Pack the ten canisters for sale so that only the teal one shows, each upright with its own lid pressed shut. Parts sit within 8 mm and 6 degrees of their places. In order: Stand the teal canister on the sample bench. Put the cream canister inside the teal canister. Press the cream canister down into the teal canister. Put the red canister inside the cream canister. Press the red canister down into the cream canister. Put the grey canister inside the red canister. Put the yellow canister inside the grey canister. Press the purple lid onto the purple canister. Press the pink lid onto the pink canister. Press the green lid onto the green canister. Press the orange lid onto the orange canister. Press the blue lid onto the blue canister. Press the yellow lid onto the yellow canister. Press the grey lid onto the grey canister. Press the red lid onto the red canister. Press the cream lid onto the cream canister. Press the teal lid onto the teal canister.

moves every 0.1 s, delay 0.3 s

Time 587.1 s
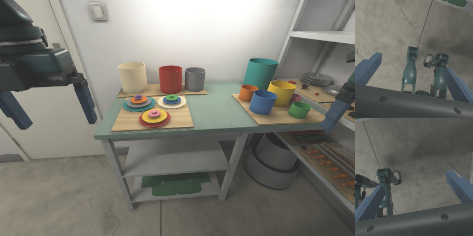C534 R597553316500600501599500515110e623514247 L438543303500600500599500515110e380522268 E492534

hold
E490503
E464510
E433519
E410526
E407527
E428521
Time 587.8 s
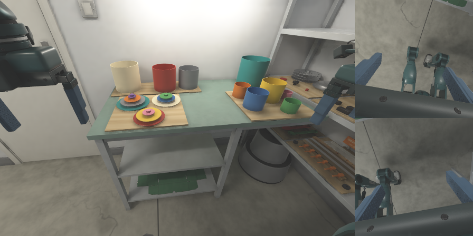C535 R590553323500600501598500522110e621513256 L432543299500600500598500522110e377521260 E488535

hold
hold
hold
hold
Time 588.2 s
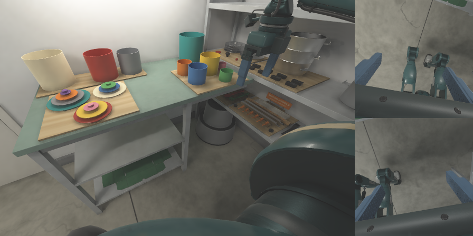C541 R550550351500600501584500555110e602511299 L410540273500600500584500555110e372519218 E467541

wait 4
R501500500500501500500
R503501501500504501500
R506501502500506501500
R508502502500508502500
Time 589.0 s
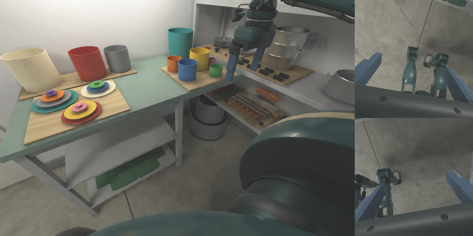C542 R545550353500600501582500558110e599510303 L409540270500600500582500558110e373518213 E465542

R509503502499511502500
R510503503499513502500
R511504504499515503500e506512498
R512506504499517503500e507517499
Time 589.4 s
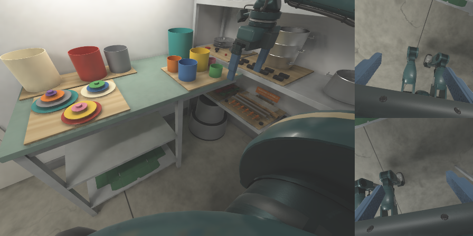C542 R548551354498600501587502549110e600512302 L409540270500600500582500558110e373518213 E465542

R512508504498518503500e507518499
R511509505497519503500e506518500
R509510505496520504500e505520501
R507511505496521504500e503520503
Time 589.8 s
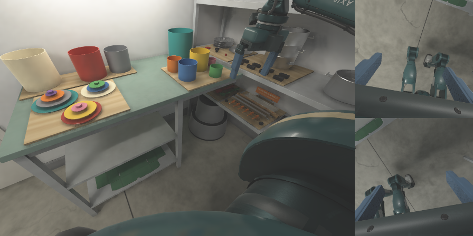C542 R552553355494600500596506528110e603517301 L409540270500600500582500558110e373519213 E465542

R505511506496521503500e502520504
R503511507495521502500e500518506
R500512507494520502500e498519509
R497511507495520501500e496518511
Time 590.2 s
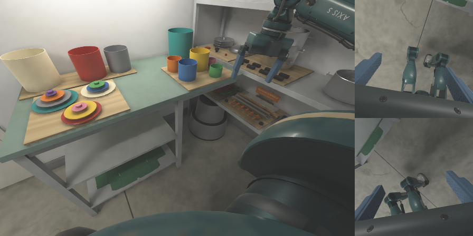C542 R556557357487599497599513498110e605525302 L409540270500600500581500558110e373519213 E465542

R494509508495520500500e495516512
R492508509495520500500e493513513
R490506509495519499500
R490503509496518498500
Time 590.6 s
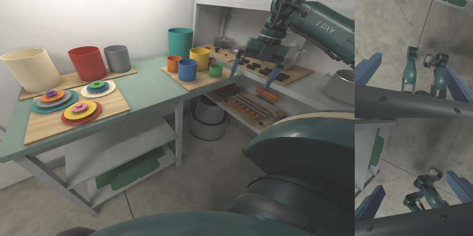C542 R555562360484598494594514468110e604533305 L409540270500600500582500558110e373519213 E465542

R489500509497517497500
R489498510497517496500e487505516
R489496510498516495500e488497514 Le500498499
R490494509499516495500e489492511 Le500500499
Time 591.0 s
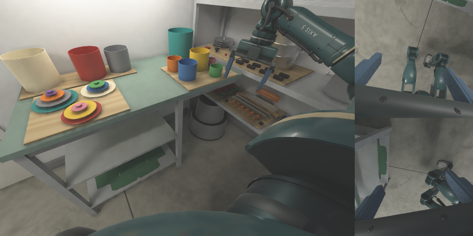C542 R551564364483598492581509442110e600538311 L409540270500600500581500558110e373518213 E465542

R490491510500517495500e488492510
R491488510501517494500e487491512
R493488509501515494500e489490509
R496490507501513495500e492490506
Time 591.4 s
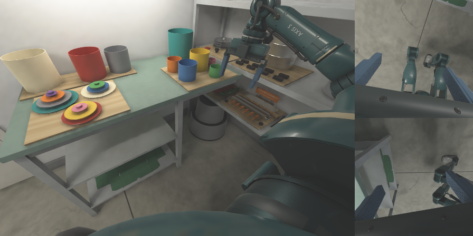C542 R547563368488599492567502426110e596539316 L409540270500600500581500558110e373518213 E465542

R497489506502512495500e493490505
R497489505502510496500e494491504
R498490504502509496500
R499492504502508497500
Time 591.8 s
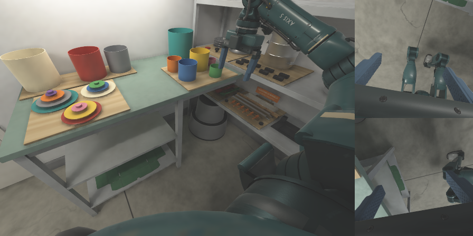C542 R544557372494600496549499413110e591534320 L409540270500600500581500558110e373518213 E465542

R500494503502506498500
R500495502501504499500
R500497501501502499500
hold
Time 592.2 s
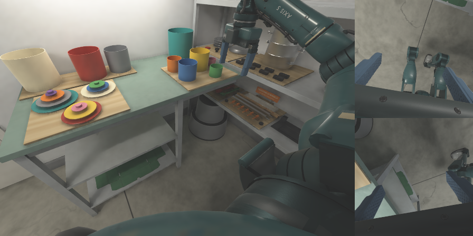C542 R544554373499600499537499407110e589531322 L409540270500600500582500558110e373518213 E465542

hold
R500499500e501497499
R500496500e501494499 L500496500
R500490500e500487499 L500490500e500490500
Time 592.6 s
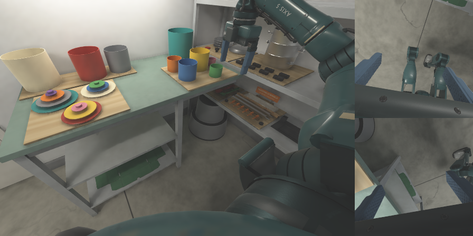C542 R544552374500600500535500406110e588531323 L409540270500600500582500558110e373518213 E465542

R500483500e500482500 L500482500e500484501
R500476500e499478501 L500476500e500478501
R500471500e498475501 L500471500e501474501
R500474500e499476501 L500474500e501476501
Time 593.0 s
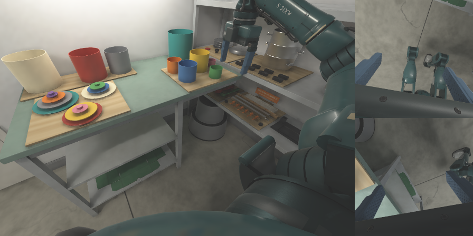C542 R544552374500600500535500406110e588531322 L409540270500600500581500558110e373519213 E465542

R500478500e500478500 L500478500e500479500
R500481500e500479500 L500481500e500480500
R500481500e500480500 L500481500e500480500
R500480500e500480500 L500479500e500479500
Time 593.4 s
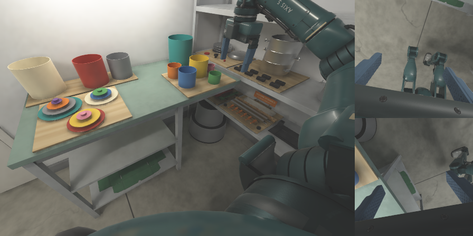C542 R544551374500600500535500406110e588530323 L409538270500600500582500558110e373519213 E465542

R500479500e500479500 L500478500e500479500
R500479500e500479500 L500480500e500479500
R500481500e500480500 L500482500e499480500
R500486500e502482499 L500486500e499483499
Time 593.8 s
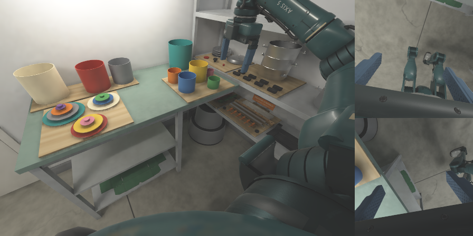C542 R544551374500600500535500406110e588530323 L409538270500600500581500558110e373519213 E465542

R500493500e502489499 Le499491499
hold
hold
hold
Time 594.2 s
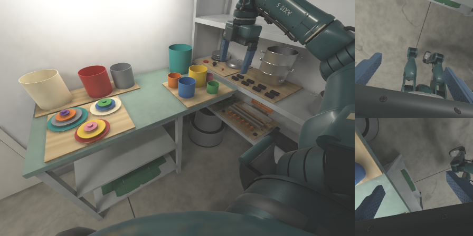C542 R544552374500600500535500406110e588530322 L409540270500600500582500558110e373519213 E465542

hold
L500499500
B500499501
B501496503
B503493505
B504490508
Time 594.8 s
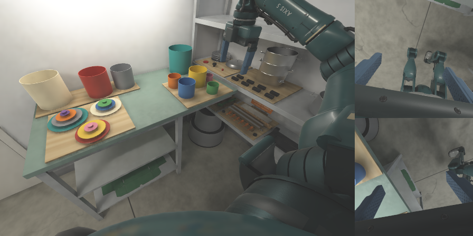C542 R544553374500600500535500406110e588530322 L409540270500600500581500558110e373519213 E465542

B505487510
B506484513
B507481515
B508478518
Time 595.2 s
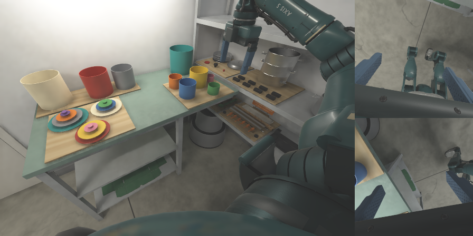C542 R544553374500600500535500406110e588530322 L409540270500600500582500558110e373519213 E465542

B509475519
B510473521
B510471523
B511469525
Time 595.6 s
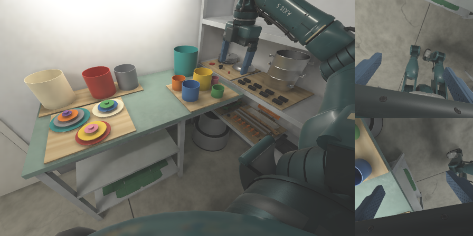C542 R544552374500600500535500406110e588530322 L409540270500600500582500558110e373519213 E465542

B512467527
B513465528
B514463529
B515462530
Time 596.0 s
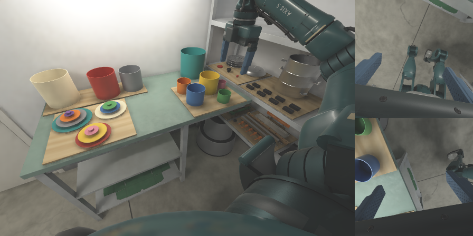C542 R544552374500600500535500406110e588530322 L409540270500600500582500558110e373519213 E465542

B515462531
B515461531
B515460531
B515459532
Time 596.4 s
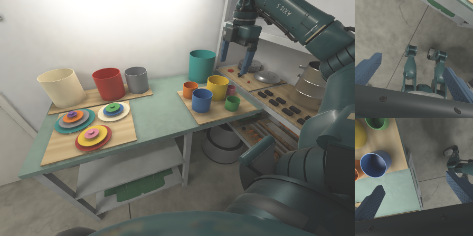C542 R544553374500600500535500406110e588530322 L409540270500600500582500558110e373519213 E465542

B515460532
B515460532
B515460532
B515461531
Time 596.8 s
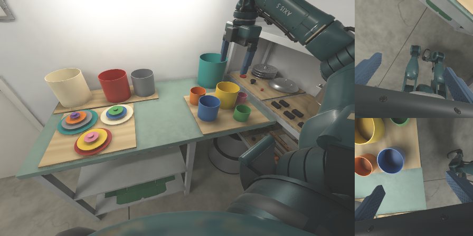C542 R544553374500600500535500406110e588530322 L409540270500600500582500558110e373519213 E465542

B514462530
B514463529
B513465529
B513466527
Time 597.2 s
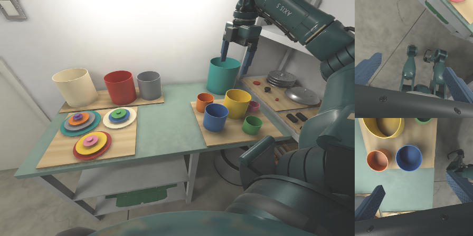C542 R544553374500600500535500406110e588530322 L409540270500600500582500558110e373519213 E465542

B512468525
B511470524
B510473522
B509475520
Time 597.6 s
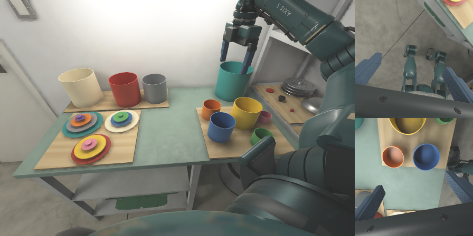C542 R544553374500600500535500406110e588530322 L409540270500600500582500558110e373519213 E465542

B509477518
B508480516
B506483514
B505486511
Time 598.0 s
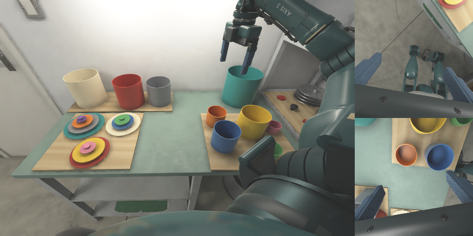C542 R544553374500600500535500406110e588530322 L409540270500600500582500558110e373519213 E465542

B504488509
B503492506
B501495504
hold
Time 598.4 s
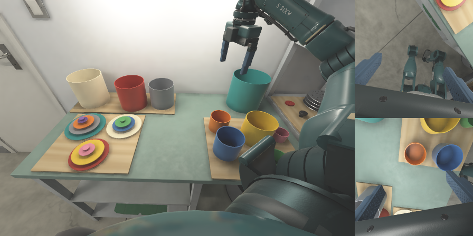C542 R544553374500600500535500406110e588530322 L409540270500600500582500558110e373519213 E465542

hold
hold
hold
R510506505500505500460 L493508499500500500460e498501492
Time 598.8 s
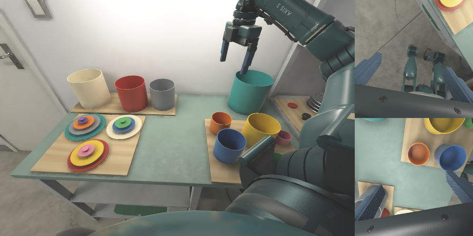C542 R544553374500600500535500406110e588530322 L409540270500600500582500558110e373519213 E465542

R521513511500510500460 L485517498500500500460e496502483
R530519515500513500460 L478523498500500500460e496501477
R535522517500515500460 L474525498500500500460e497500477
R537523518500517500460 L473525496500500500461e497502476
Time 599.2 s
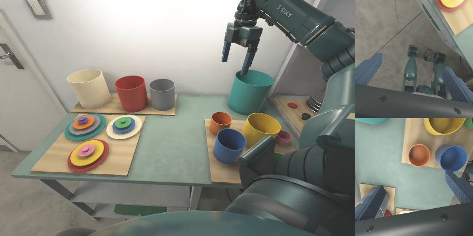C542 R547554375500600500530500405103e589530322 L407542270500600500582500558103e372519212 E465542

R537522519500517500460 L473525495
R537522520500517500460 L473526495
R538523521500517500468 L474527496
R537523522501517500500 L478523497
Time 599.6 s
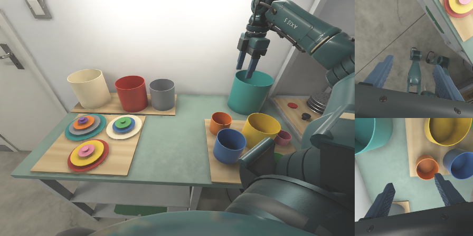C542 R561563382500600499508499400067e592533319 L396553268500600500582500558067e371520202 E465542

R534522522501516499500 L483518497
R527518518500513499500 L490510498
R520513513500509499500 L496504499
R511506507501505500500
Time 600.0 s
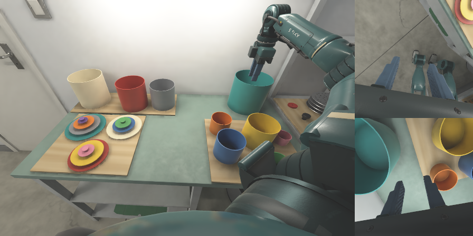C542 R577573391500600499483499401031e592535320 L386563267500600500582500558050e369525196 E465542

hold
R500500500
hold
R501501501
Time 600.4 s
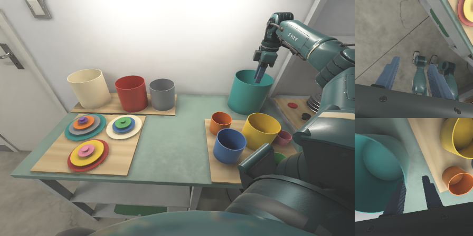C542 R584577396500600499472499404030e589535322 L384565266500600500582500558050e369527194 E465542

R506506507
R511513512
R510523509
R506530504
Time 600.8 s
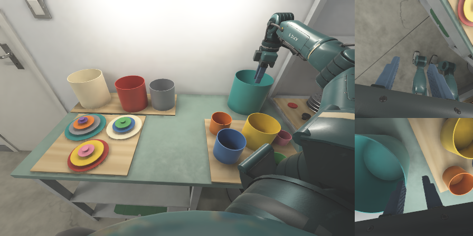C542 R584578396500600500472500404030e589535322 L384565266500600500582500558050e369527195 E465542

R503527500
R501519500
R499509500
hold
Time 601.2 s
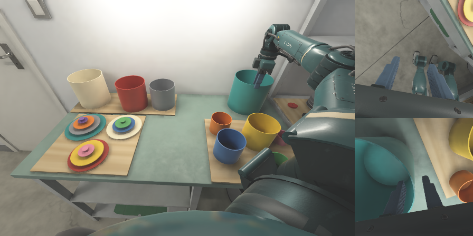C542 R588588400500600499472499404030e586536325 L384565266500600500582500558050e369527195 E465542

R500500500
R500500500500500500470
R500500500
R501499500
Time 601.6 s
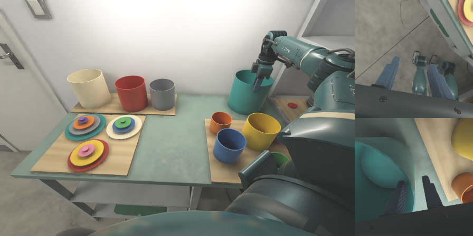C542 R588591399500600500472500404030e587538324 L384565266500600500582500558050e369527195 E465542

hold
hold
R500500500
R500500500
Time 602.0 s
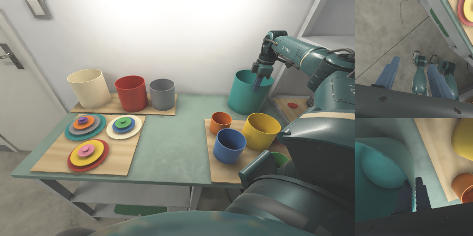C542 R588591399500600500472500404004e587538324 L384565266500600500582500558050e369527195 E465542

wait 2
R498486500
R494471498500499500500
R484464491501494500500
R475464483502489500500
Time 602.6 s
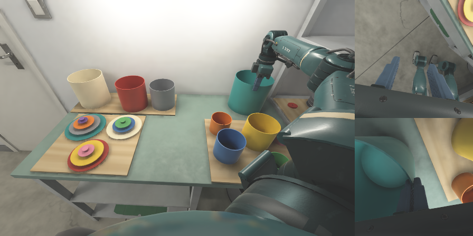C542 R588591399500600499472499404003e587538324 L384565266500600500582500558050e369527195 E465542

R467467476501486500500
R461469472501484500500
R457471470501483500500
R457473469501483501500
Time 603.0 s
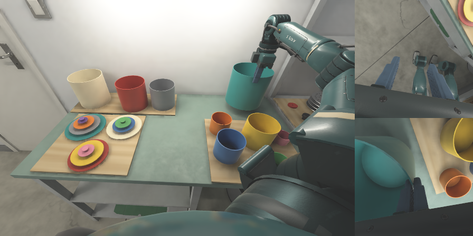C542 R580577394500600499482499402003e589536322 L384565266500600500582500558050e369527195 E465542

R457479467501482501500
R457486465501481501500
R456492464501481501500
R455496464500481501500
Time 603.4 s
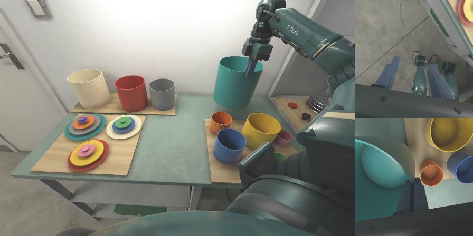C542 R563566382501600499506499400003e594536318 L384565266500600500582500558050e369527195 E465542

R454498465500481500500e496495502
R453497467501480500500e493492506
R454498468501480501500e491492508
R456502468501481501500
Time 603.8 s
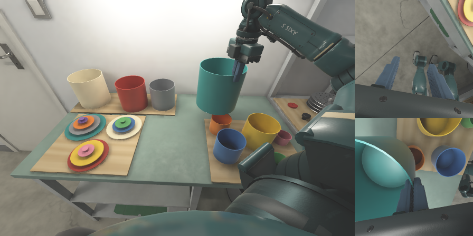C542 R545563366500600499533499406003e595536317 L384565266500600500582500558050e369527195 E465542

R458510469501482501500
R459517469500483501500
R461525471500484501500
R463530474501485501500
